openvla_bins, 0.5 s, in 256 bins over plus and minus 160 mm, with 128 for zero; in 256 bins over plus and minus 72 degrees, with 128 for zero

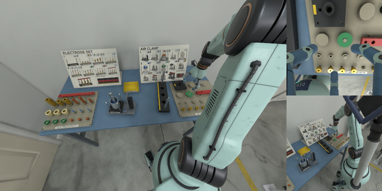R 345 -85 690, -1 57 82, 92 32 -21, 74, tips 0 -45 147, 39 22 146, -39 22 147. Base. Head -24 54. Camera 1520, 0 -58 -81

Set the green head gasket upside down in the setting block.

156 161 175 128 130 131 133 128 128 128 128 128 128 128 128 128 128 128 128 128 128
